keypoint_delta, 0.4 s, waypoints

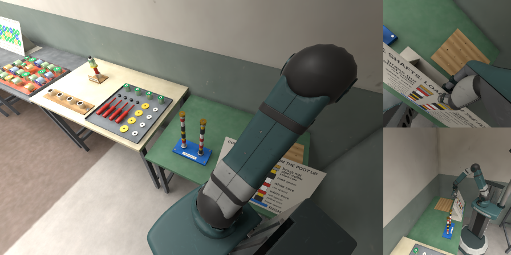R 345 672 369, -28 80 -53, 37 60 71, 0, tips 15 37 124, 21 48 125, 3 50 124. Base. Head -36 52. Camera 1645, 0 78 62, 100 0 0

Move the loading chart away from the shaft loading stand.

R505505509498497497502503503t504532484i497479488m501491495 B500500500
